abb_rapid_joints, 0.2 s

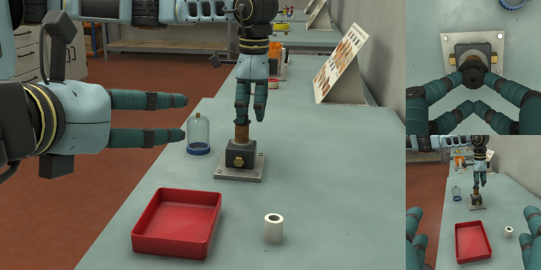R joints 57 35 -28 62 121 -92 18, 572 -168 264, -2 97 -24, 100 2 -1, 112, tips 19 -66 131, 19 66 131, -19 66 131, -19 -66 131. L joints 82 37 -77 63 -99 95 122, 595 280 125, 0 0 -100, -14 99 0, 20, tips 18 18 130, 19 -18 131, -19 -5 126, -19 6 126. Torso joints 721. Base. Camera 834 -560 410, -36 86 -35, 92 38 0
T_ROB_R: MoveAbsJ [56.9,35.1,-28.1,61.6,121.0,-91.8,18.2], vmax, fine, tool0;
T_ROB_R: g_MoveTo 111.7;
T_ROB_R: Set_thumb [18.6,-65.9,131.2];
T_ROB_R: Set_index [18.6,65.7,131.2];
T_ROB_R: Set_middle [-18.6,65.7,131.2];
T_ROB_R: Set_ring [-18.6,-65.7,131.2];
T_ROB_L: MoveAbsJ [82.5,37.3,-76.7,62.9,-99.3,94.8,122.3], vmax, fine, tool0;
T_ROB_L: g_MoveTo 19.6;
T_ROB_L: Set_thumb [18.3,17.6,130.1];
T_ROB_L: Set_index [18.6,-18.2,130.7];
T_ROB_L: Set_middle [-18.6,-5.4,126.5];
T_ROB_L: Set_ring [-18.6,6.4,126.4];
Set_torso [721.2];
Set_base [0.0,0.0,0.0];

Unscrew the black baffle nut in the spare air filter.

T_ROB_L: MoveAbsJ [81.6,39.1,-75.2,64.5,-100.0,95.5,155.4], vmax, fine, tool0;
T_ROB_L: g_MoveTo 4.7;
T_ROB_L: Set_thumb [18.4,4.6,125.3];
T_ROB_L: Set_index [17.6,2.8,121.7];
T_ROB_L: Set_middle [-18.6,1.6,122.8];
T_ROB_L: Set_ring [-18.6,-0.9,122.7];
